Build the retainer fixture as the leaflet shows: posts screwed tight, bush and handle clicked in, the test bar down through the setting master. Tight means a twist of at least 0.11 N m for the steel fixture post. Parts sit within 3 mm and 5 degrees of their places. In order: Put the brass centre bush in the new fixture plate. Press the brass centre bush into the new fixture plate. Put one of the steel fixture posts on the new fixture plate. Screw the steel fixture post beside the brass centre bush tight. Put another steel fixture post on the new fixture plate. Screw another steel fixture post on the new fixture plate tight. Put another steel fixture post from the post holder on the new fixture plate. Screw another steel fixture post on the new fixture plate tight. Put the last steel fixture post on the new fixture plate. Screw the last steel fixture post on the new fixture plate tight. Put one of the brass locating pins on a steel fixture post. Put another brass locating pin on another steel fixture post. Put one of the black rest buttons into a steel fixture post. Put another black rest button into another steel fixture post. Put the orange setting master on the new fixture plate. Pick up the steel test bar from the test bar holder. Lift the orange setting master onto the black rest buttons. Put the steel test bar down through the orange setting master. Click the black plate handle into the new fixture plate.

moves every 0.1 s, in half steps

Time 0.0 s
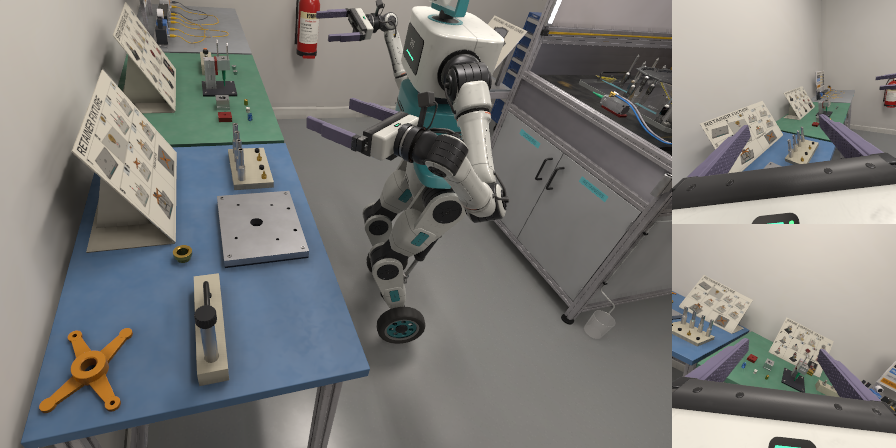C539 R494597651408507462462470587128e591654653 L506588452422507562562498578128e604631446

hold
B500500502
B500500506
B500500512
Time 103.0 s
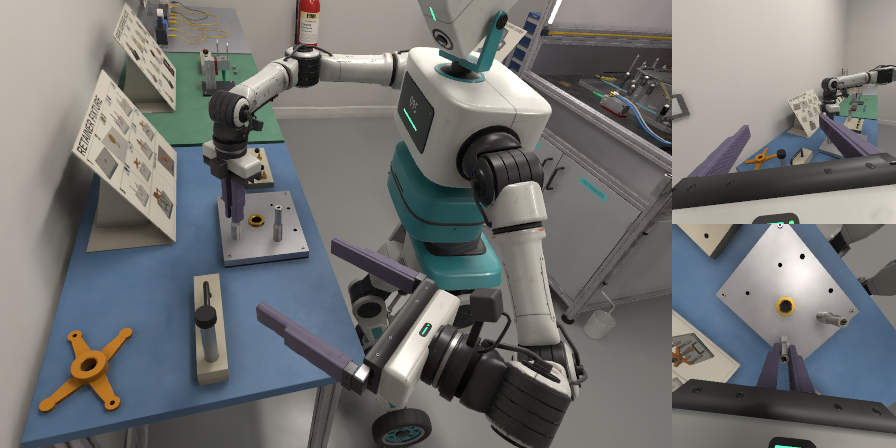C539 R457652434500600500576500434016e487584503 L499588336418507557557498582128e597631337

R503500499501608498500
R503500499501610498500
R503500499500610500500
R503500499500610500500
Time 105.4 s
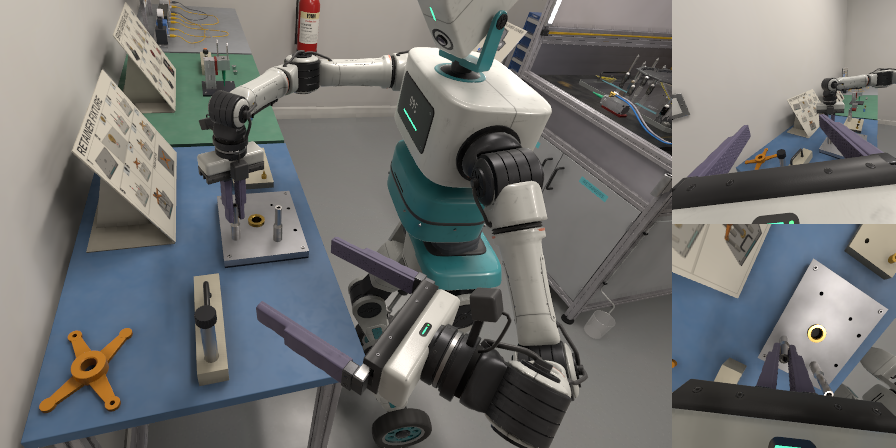C539 R457652434500600500584500554016e487588503 L499588336418507557557498582128e597631337

R501500498500612500500
R501500498500604500500
R503500499500564500500
R503500499500522500500
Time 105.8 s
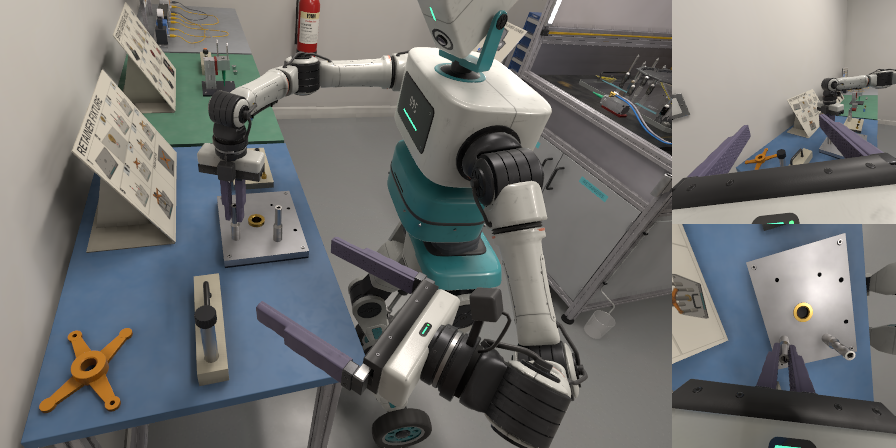C539 R457652434500600500599500487016e487589503 L499588336418507557557498582128e597631337

hold
hold
R503500499500500500510
R503500499500492500507
R503500499500454500500
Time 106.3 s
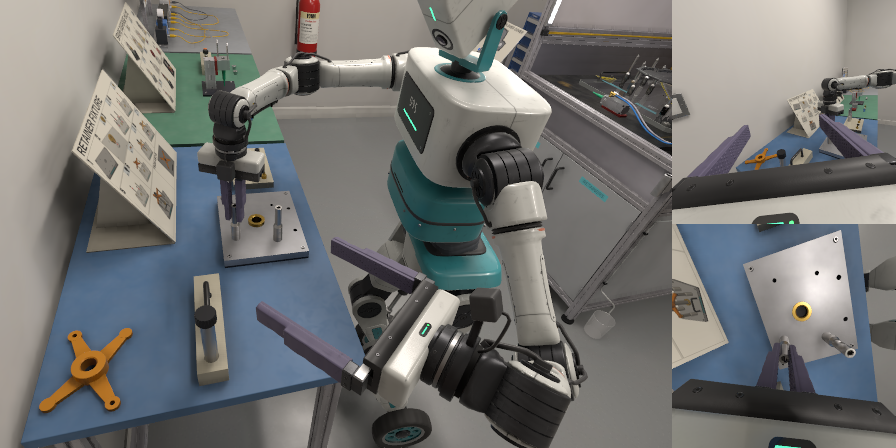C539 R457652434500600500599500487016e487589503 L499588336418507557557498582128e597631337

R503500499500412500500
R503500499500392500500
R500500500500388500500
R497500501500390500500
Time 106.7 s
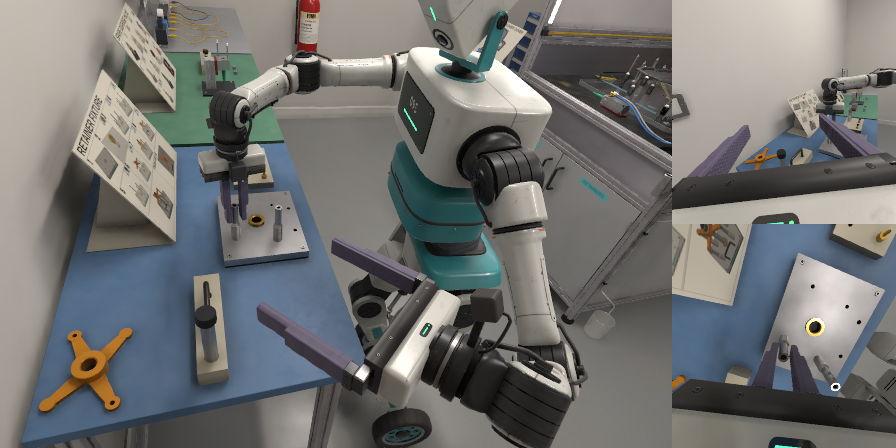C539 R457652434500600500582500557023e487588503 L499588336418507557557498582128e597631337

R497500501500392500500
R500500500500390500500
R500500500500390500500
R500500500500390500500
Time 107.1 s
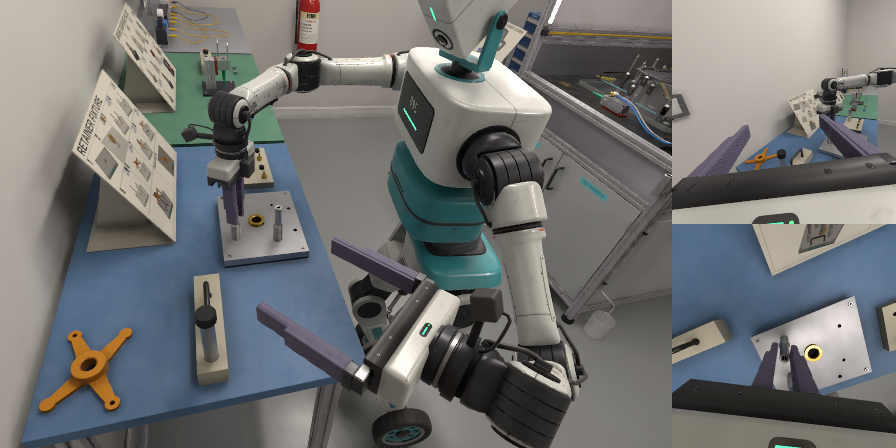C539 R457652434500600500513500599023e487587503 L499588336418507557557498582128e597631337

R500500500500392500500
R500500500500392500500
R500500500500390500500
R500500500498390499500
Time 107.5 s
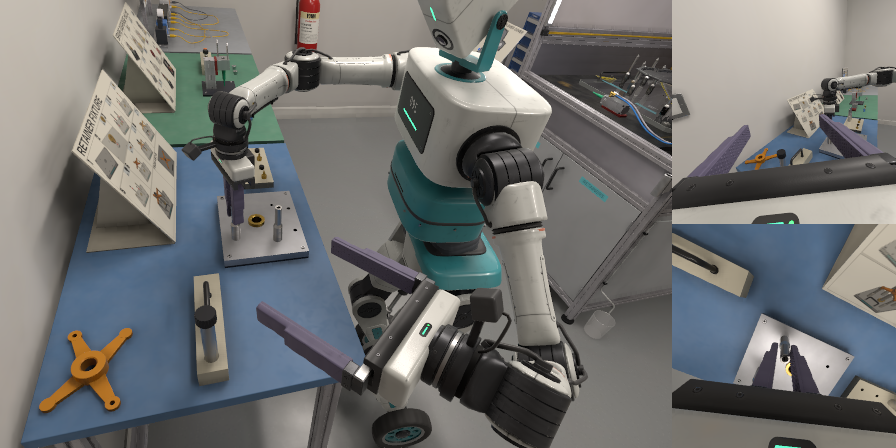C539 R457652434500600501436500577023e487586502 L499588336418507557557498582128e597631337

R500500500498390499500
R500500500500392500500
R500500500500392500500
R500500500500390500500
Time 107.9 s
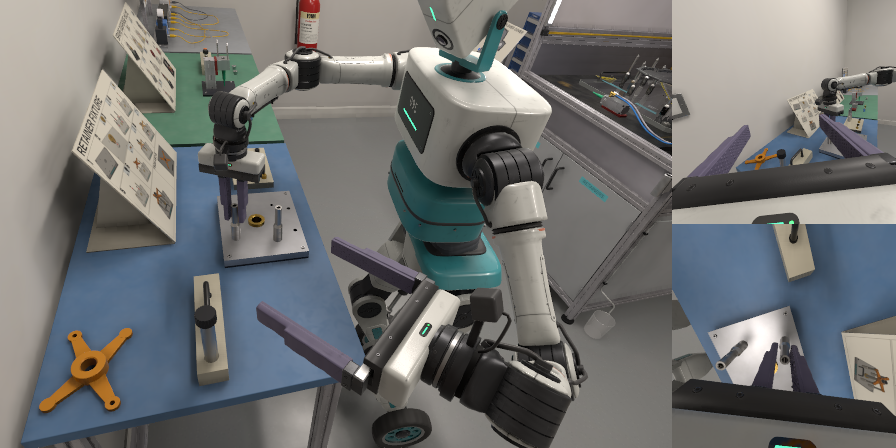C539 R457652434500600500400500505023e487585503 L499588336418507557557498582128e597631337

R500500500500390500500
R500500500500390500500
R498500499500390500500
R498500499500392500500
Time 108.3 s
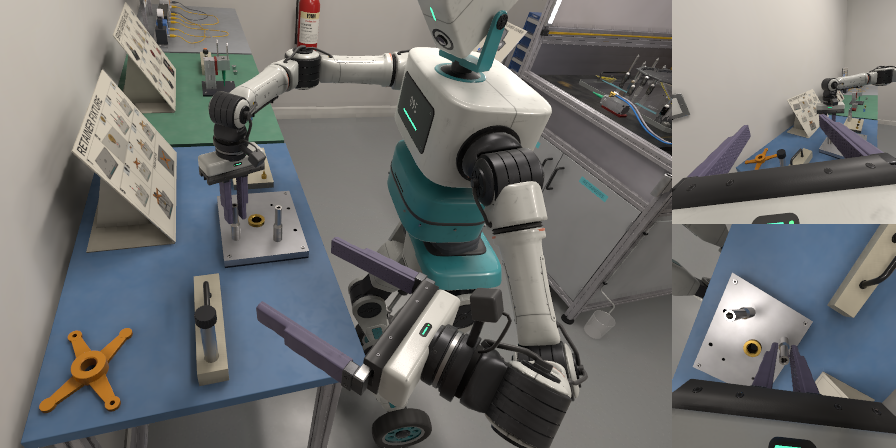C539 R457652434500600500429500430023e487585503 L499588336418507557557498582128e597631337

R500500500500392500500
R500500500500390500500
R500500500500390500500
R500500500500392500500
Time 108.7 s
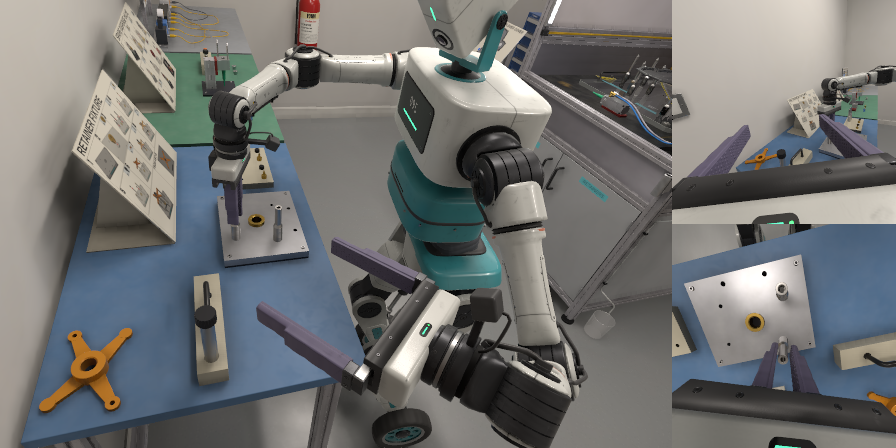C539 R457652434500600500504500400023e487584503 L499588336418507557557498582128e597631337

R500500500500392500500
R500500500500390500500
R500500500500398500500
R500500500502436501500
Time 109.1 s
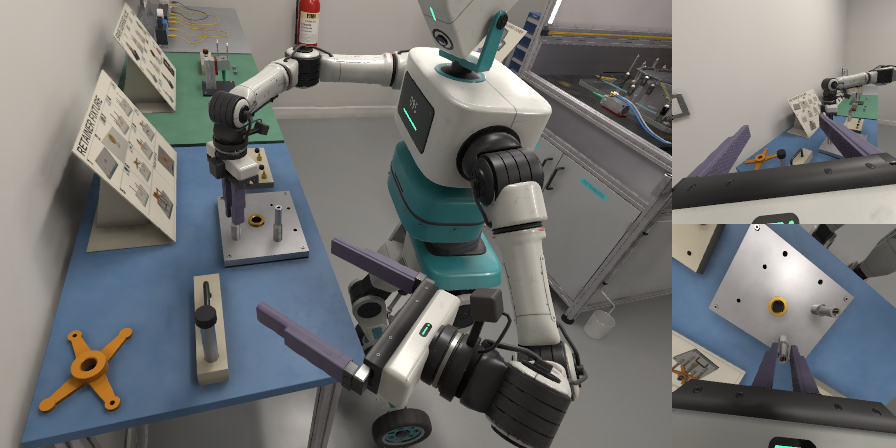C539 R457652434500600499574500433023e487584503 L499588336418507557557498582128e597631337

hold
hold
hold
R502500501500500500478
R502500501500508500500
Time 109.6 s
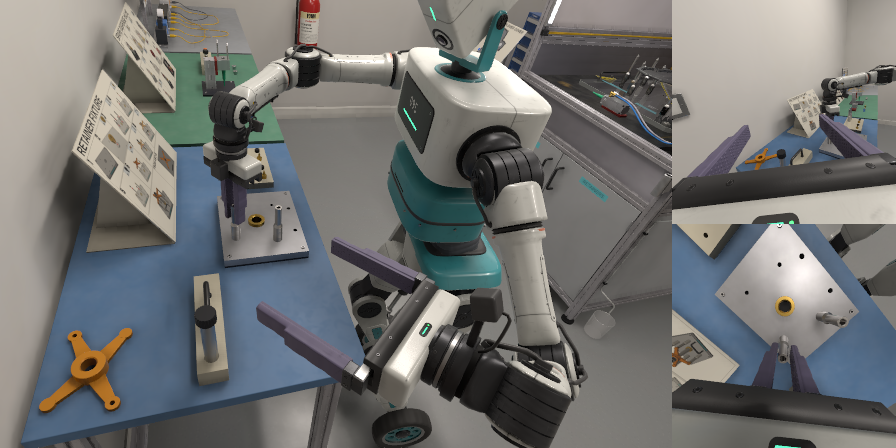C539 R457652434500600500581500441023e487584503 L499588336418507557557498582128e597631337

R500500500500546500500
R500500500500586500500
R503500497498604499500
R503500499498608499500
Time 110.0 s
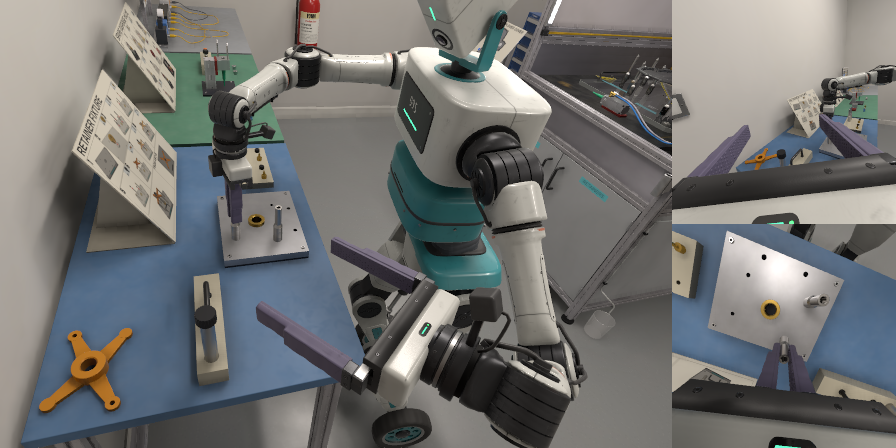C539 R457652434500600500539500408015e487584503 L499588336418507557557498582128e597631337

R503500499500608500500
R503500499500608500500
R503500499500608500500
R503500499500608500500e500510496
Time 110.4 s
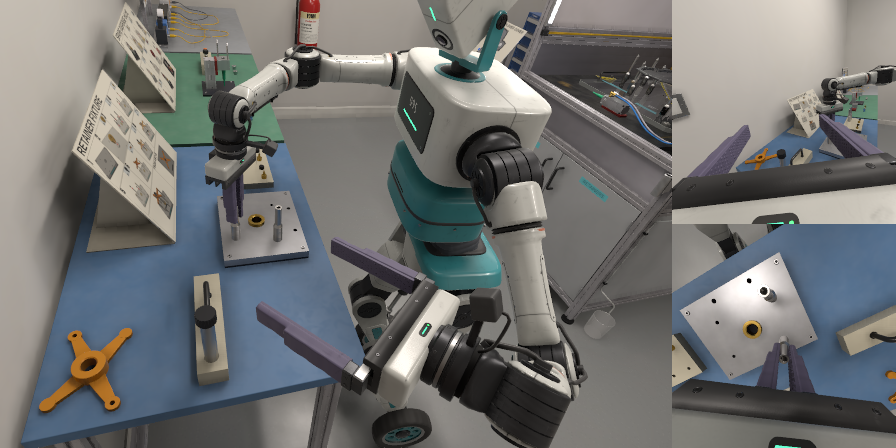C539 R457652434500600500459500409015e487584503 L499588336418507557557498582128e597631337

R502500496500608500500
R502500496500608500500
R503500499500608500500
R503500499500608500500
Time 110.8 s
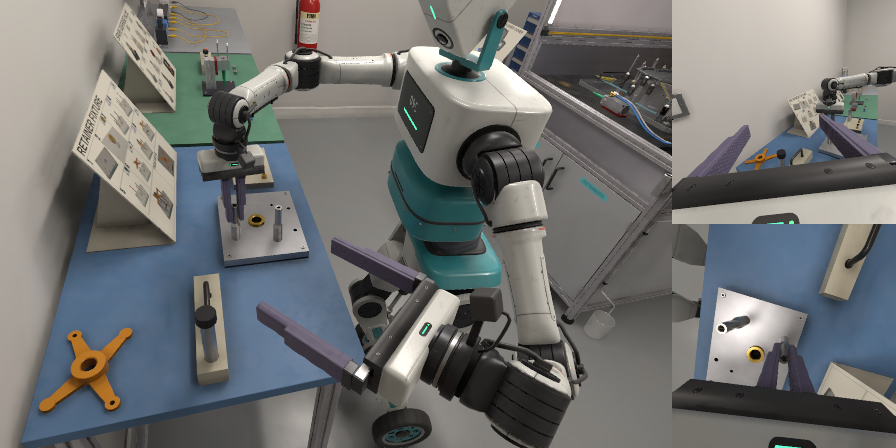C539 R457652434500600500405500467015e487586503 L499588336418507557557498582128e597631337

R501500498500608500500
R501500498500608500500
R501500498500608500500
R501500498500608500500
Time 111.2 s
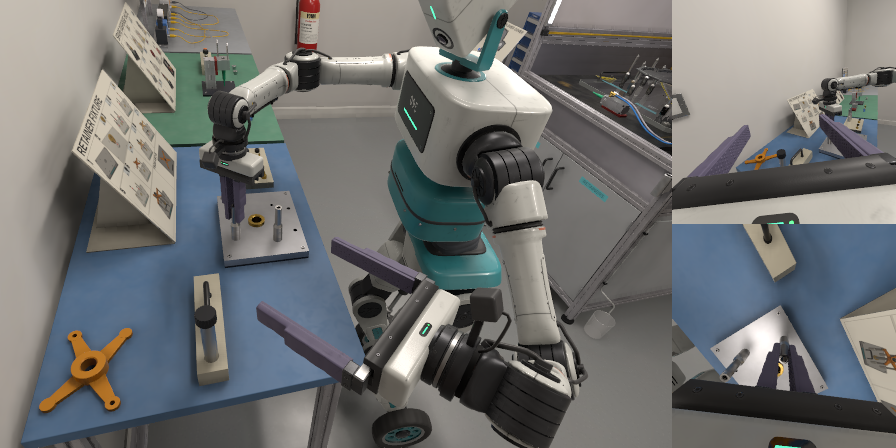C539 R457652434500600500412500547015e487586503 L499588336418507557557498582128e597631337

R501500498500608500500
R501500498500608500500
R501500498500608500500
R501500498500608500500
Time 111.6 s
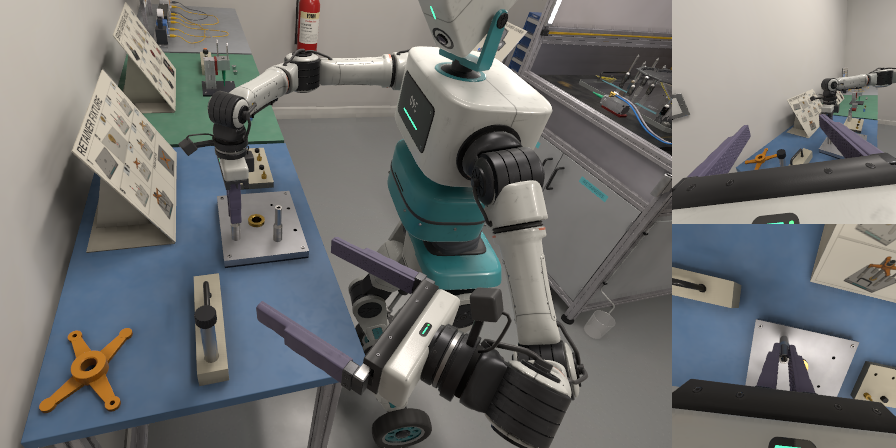C539 R457652434500600500474500596015e487587503 L499588336418507557557498582128e597631337

R501500498500608500500
R501500498500608500500
R501500498500608500500
R501500498500608500500
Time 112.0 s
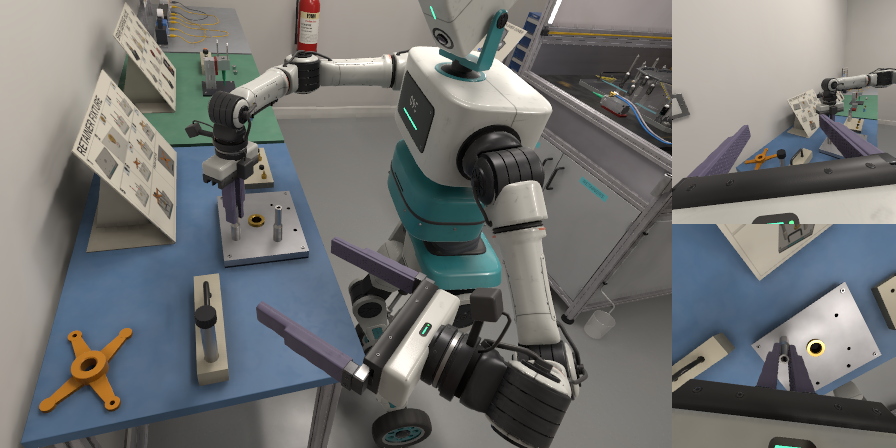C539 R457652434500600500552500585015e487588503 L499588336418507557557498582128e597631337

R501500498500610500500
R501500498500610500500
R500500500500610500500
R499500502500604500500
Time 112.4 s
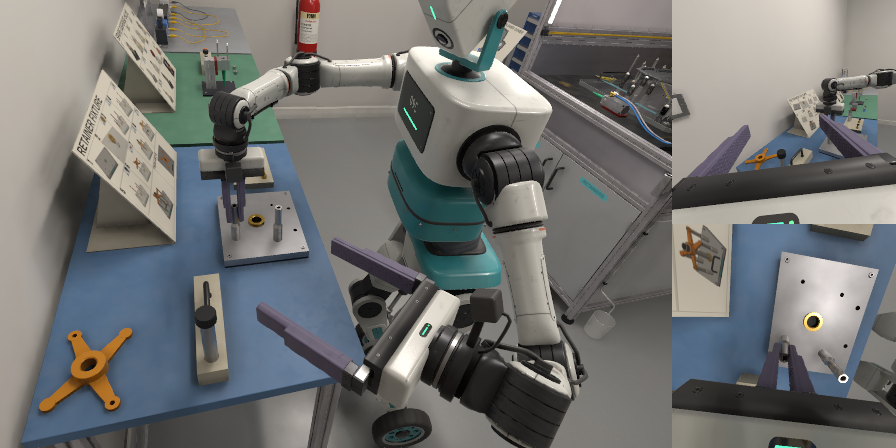C539 R457652434500600500598500521015e487589503 L499588336418507557557498582128e597631337

R502500501500566500500
R502500501500524500500
hold
hold
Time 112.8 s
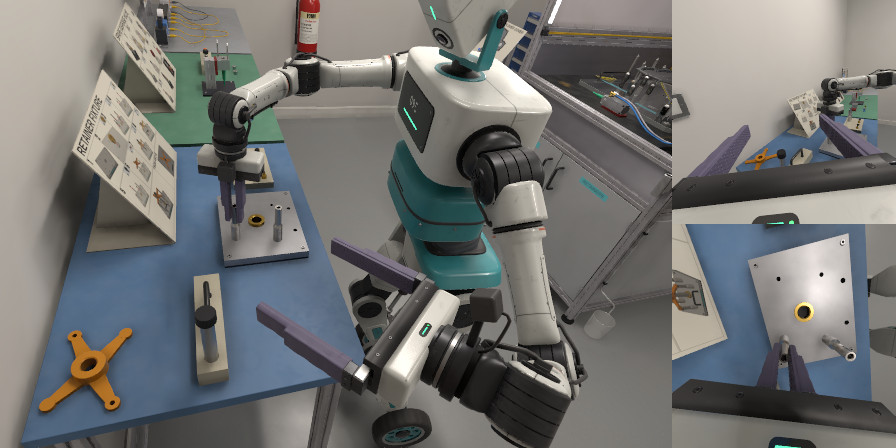C539 R457652434500600500600500492016e487589502 L499588336418507557557498582128e597631337

R502500501500502500519
hold
hold
hold
hold
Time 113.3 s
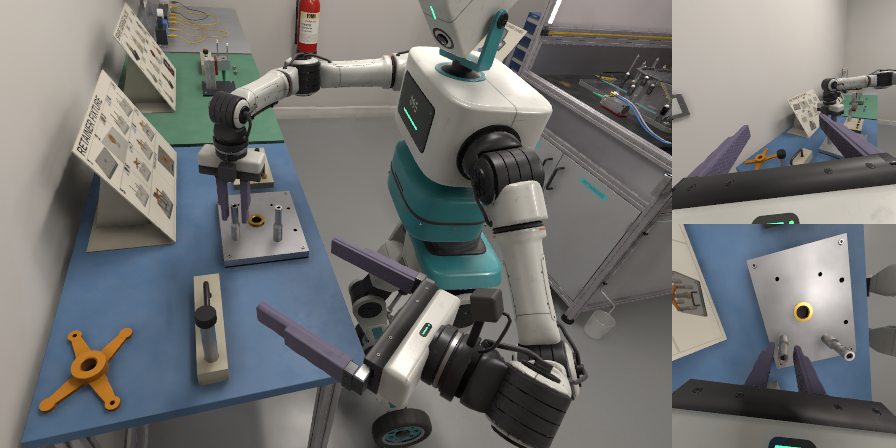C539 R457652434500600500600500491035e487589503 L499588336418507557557498582128e597631337

hold
R500494500500492500500
R500482500500482500500
R500470500500472500500
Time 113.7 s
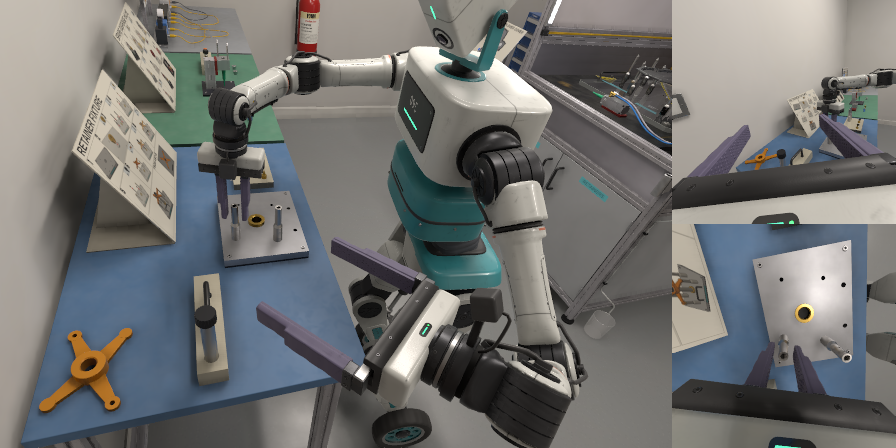C539 R457650434500600500600500500035e487588503 L499588336418507557557498582128e597631337

R500464500500466500500
R500462500500464500500
R502462501500464500500
R504466502502464501500
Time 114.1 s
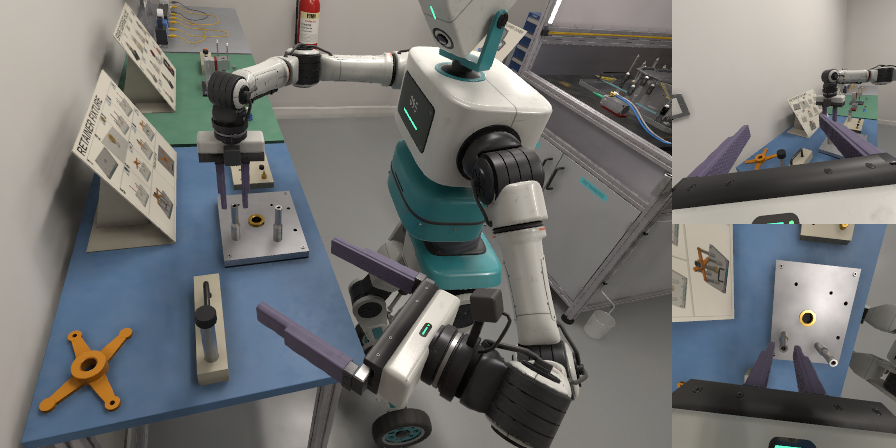C539 R457641434500600500596500527035e487584503 L499588336418507557557498582128e597631337

R506468501502464501500
R512474499501464498500
R513478501501464498500
R516480503500464500500
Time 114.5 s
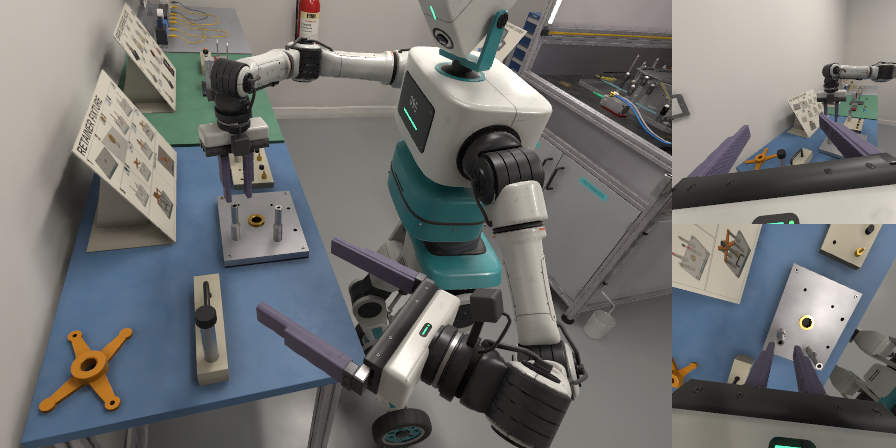C539 R460636434500600501585500553035e487580503 L499588336418507557557498582128e597631337

R521484503500464500500
R525490502500464500500
R527494503500464500500
R531498505500464500500
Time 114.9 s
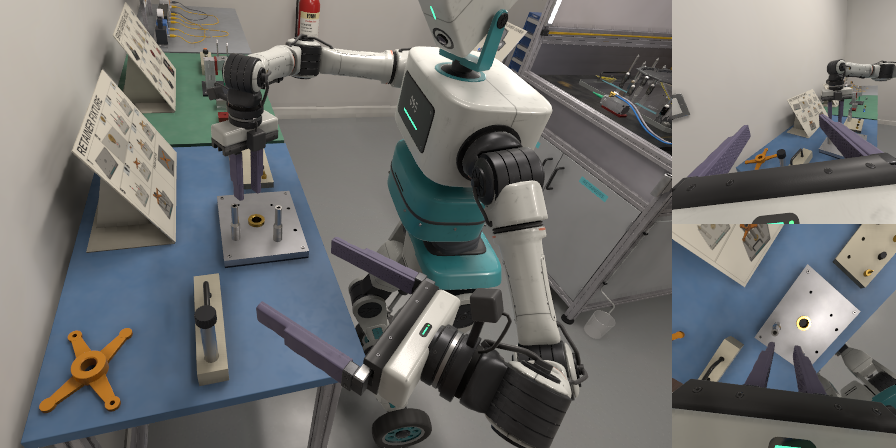C539 R465634435500600500567500574035e486579505 L499588336418507557557498582128e597631337

R535502505501464498500
R536506503501464498500
R536506503500464500500
R535508505500464500500
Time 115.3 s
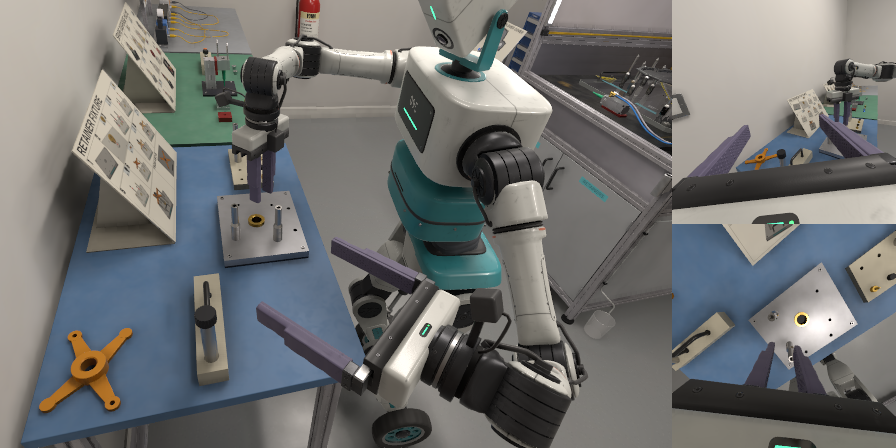C539 R473635435499600500544500590035e486580508 L499588336418507557557498582128e597631337

R531512505501464498500
R527516503501464498500
R523518502501464498500
R521520503500464500500
